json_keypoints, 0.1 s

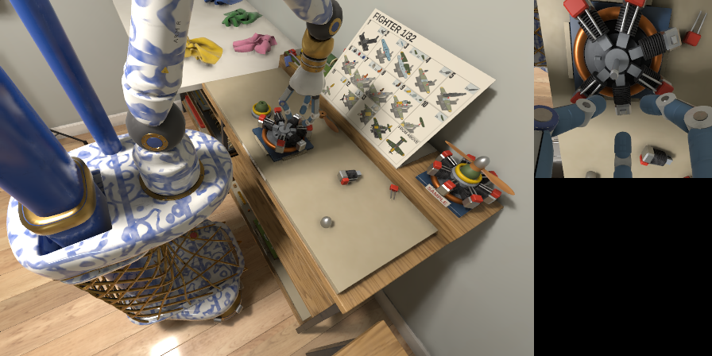R 434 1 989, 0 1 -100, 90 -43 0, 39, tips 0 -27 146, 24 14 147, -25 14 146. Base. Camera 36 -443 1451, 36 49 -80, 88 -47 10
{"arm": {"points": [434.2, 0.3, 1109.2, 407.5, 13.9, 989.2, 461.1, -11.8, 989.1], "thumb": [0.0, -27.3, 146.4], "index": [23.9, 13.7, 146.5], "middle": [-24.6, 14.1, 146.4]}, "base": [0.0, 0.0, 0.000]}

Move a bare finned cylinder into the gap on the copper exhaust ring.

{"arm": {"points": [436.4, -25.5, 1080.9, 408.5, -14.0, 961.0, 464.4, -35.6, 960.9], "thumb": [0.0, -27.7, 146.5], "index": [24.5, 14.1, 146.1], "middle": [-24.9, 13.9, 146.5]}, "base": [-0.1, 0.0, 0.000]}
